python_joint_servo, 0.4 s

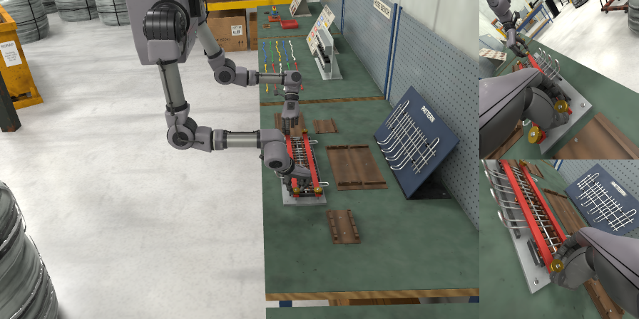R joints -4 2 92 28 -60 -46, 425 -213 61, -1 1 -100, 78 62 0, 22, tips 15 29 124, 22 66 126, 5 66 125, -12 41 58, -27 38 53. L joints 14 9 70 45 -94 -105, 417 252 60, 1 0 -100, 20 98 0, 22, tips 16 -28 124, 22 -66 125, 5 -65 125, -11 -40 59, -27 -38 54. Torso joints 709. Base. Camera 340 -1437 955, -8 85 -52, 100 5 -7
right.servo_j([-0.066, 0.034, 1.598, 0.485, -1.050, -0.795])
right.gripper.move(0.022)
right.move_thumb(0.015, 0.029, 0.124)
right.move_index(0.022, 0.066, 0.126)
right.move_middle(0.005, 0.066, 0.125)
right.move_ring(-0.012, 0.041, 0.058)
right.move_little(-0.027, 0.038, 0.053)
left.servo_j([0.249, 0.163, 1.228, 0.784, -1.642, -1.833])
left.gripper.move(0.022)
left.move_thumb(0.016, -0.028, 0.124)
left.move_index(0.022, -0.066, 0.125)
left.move_middle(0.005, -0.065, 0.125)
left.move_ring(-0.011, -0.040, 0.059)
left.move_little(-0.027, -0.038, 0.054)
torso.move(0.709)
base.move(0.000, 0.000, 0.000)

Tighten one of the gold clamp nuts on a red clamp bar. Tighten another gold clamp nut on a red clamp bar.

right.servo_j([-0.144, -0.119, 1.599, -0.019, -0.814, -0.160])
right.gripper.move(0.008)
right.move_thumb(0.017, 0.040, 0.120)
right.move_index(0.021, 0.057, 0.123)
right.move_middle(0.005, 0.060, 0.123)
right.move_ring(-0.012, 0.042, 0.057)
right.move_little(-0.027, 0.039, 0.052)
left.servo_j([0.434, 0.066, 0.942, 0.514, -1.844, -2.353])
left.gripper.move(0.008)
left.move_thumb(0.015, -0.041, 0.120)
left.move_index(0.022, -0.060, 0.124)
left.move_middle(0.005, -0.058, 0.123)
left.move_ring(-0.011, -0.041, 0.057)
left.move_little(-0.027, -0.039, 0.051)
